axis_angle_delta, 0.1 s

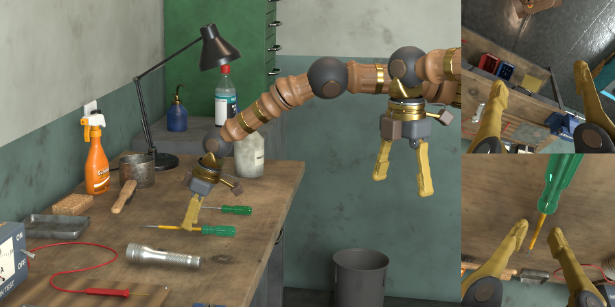R 550 -620 32, 23 -23 -94, 71 71 0, 32. L 427 -59 256, 0 0 -100, 0 100 0, 100. Camera 1391 859 661, -52 -81 -26, -84 54 0

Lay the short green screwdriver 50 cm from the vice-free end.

right position: -0.7 -0.2 3.6; rotation: 0.12 -0.77 -0.63 0.7; gripper: 3.9
left position: 0.0 0.0 0.0; rotation: -0.50 -0.87 0.05 0.1
